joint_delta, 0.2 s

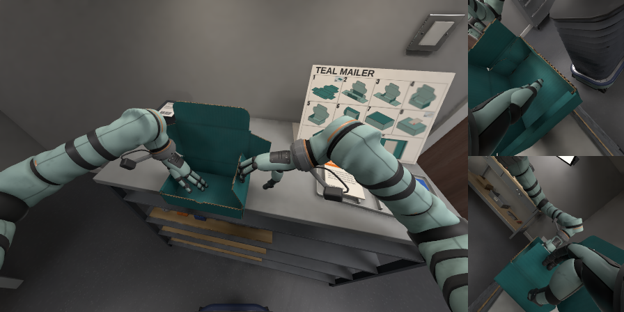R joints 57 49 -23 127 109 -84 19, 431 -53 952, 6 28 -96, 20 94 29, 47, tips 13 10 104, 18 69 105, 4 69 105. L joints 73 59 -48 105 125 -107 -5, 492 176 865, 6 35 -93, 12 93 36, 25, tips 47 -87 63, 22 -121 81, 4 -129 86. Torso joints 156. Base. Head 0 31. Camera 208 -1 1269, 70 0 -71, 0 -100 0

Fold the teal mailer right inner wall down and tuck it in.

R461468515499464533462501t500500500i500500500m499502500 L510494478496490482515485i500500500m501518515 B500500500 E499500
